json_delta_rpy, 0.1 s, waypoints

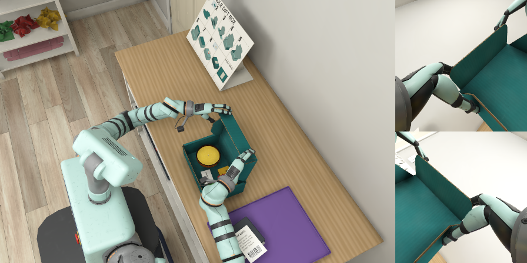R 568 -39 1080, 75 30 -59, 53 26 80, 78, tips 14 -6 105, 18 85 106, 4 85 105. L 575 169 1080, 72 -36 -59, -52 29 -80, 78, tips 14 5 104, 18 -85 105, 3 -85 105. Base. Camera 161 -500 2202, 23 49 -84, 91 -41 1

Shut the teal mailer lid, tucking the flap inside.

{"right": {"position": {"x": 10.8, "y": 2.5, "z": -6.9}, "rotation": {"roll": -3.2, "pitch": 3.8, "yaw": 1.5}, "grip": 0.94, "thumb": {"thumb_x": 1.4, "thumb_y": 1.6, "thumb_z": 1.0}, "index": {"index_x": 0.1, "index_y": -0.2, "index_z": 0.1}, "middle": {"middle_x": 0.0, "middle_y": -0.2, "middle_z": 0.0}}, "left": {"position": {"x": 10.2, "y": -2.3, "z": -6.0}, "rotation": {"roll": 3.4, "pitch": 3.6, "yaw": -0.9}, "grip": 0.95, "thumb": {"thumb_x": 0.8, "thumb_y": -1.2, "thumb_z": 0.2}, "index": {"index_x": 0.1, "index_y": 0.1, "index_z": 0.0}, "middle": {"middle_x": 0.0, "middle_y": -0.2, "middle_z": 0.0}}, "base": {"forward": 0.2, "left": 0.3, "turn_left": 0.0}}
